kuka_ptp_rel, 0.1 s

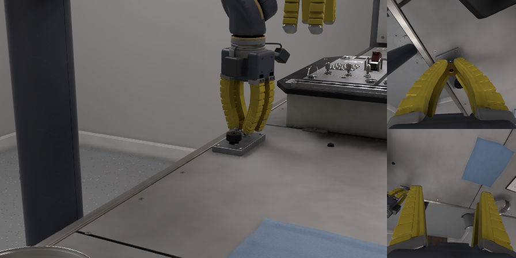R joints 80 64 -76 86 124 -117 72, 591 -529 1030, 0 0 -100, -20 -98 0, 110. L joints 72 -14 -102 67 -131 92 110, 498 -226 807, 0 2 -100, 80 -60 -1, 11. Camera 540 -1278 1103, -13 95 -27, 99 13 0

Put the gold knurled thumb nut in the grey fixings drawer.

L: PTP_REL {A1 -0.90, A2 0.33, A3 1.45, A4 0.38, A5 -2.04, A6 1.28, A7 10.02}
L: GRIP(2.6)
